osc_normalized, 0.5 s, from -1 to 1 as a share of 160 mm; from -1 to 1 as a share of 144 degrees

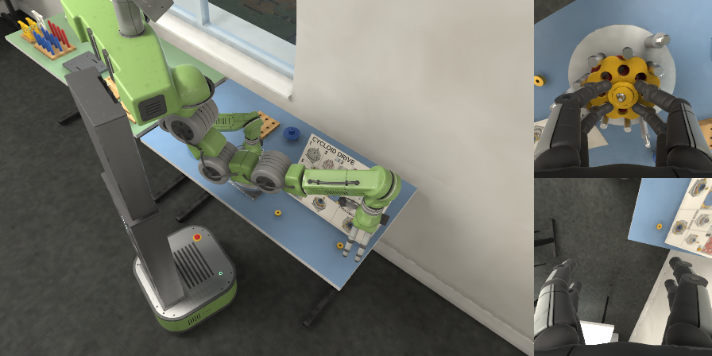R 372 -648 429, 0 0 -100, 87 49 0, 126, tips 18 -74 147, 18 74 147, -18 74 147, -18 -74 147. L 405 -17 114, 0 -2 -100, 12 99 -2, 31, tips 20 23 146, 18 -24 146, -18 -22 146, -18 22 146. Base. Camera -236 -977 1462, 38 50 -78, 82 -57 4

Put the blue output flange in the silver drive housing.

[0.000, 0.000, 0.000, 0.000, 0.000, 0.000, -1.00, 0.000, 0.000, 0.000, 0.000, 0.000, 0.000, 0.000, 0.000, 0.000, 0.000, 0.000, 0.000, 0.048, 0.054, 0.291, 0.000, 0.000, 0.000, 0.42, -0.006, 0.021, 0.001, 0.000, -0.018, 0.002, 0.000, -0.022, 0.001, 0.000, 0.033, 0.002, 0.000, 0.000, 0.000]
